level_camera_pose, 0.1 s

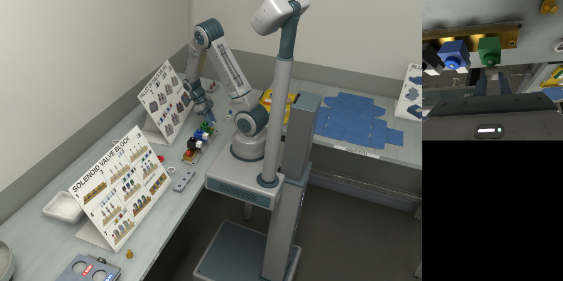R 21 1038 1534, 46 87 -20, 40 0 92, 25. Base. Camera 1148, 1 60 80, 100 -1 0
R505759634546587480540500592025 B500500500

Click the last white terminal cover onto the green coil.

R505762634546587480540500592013
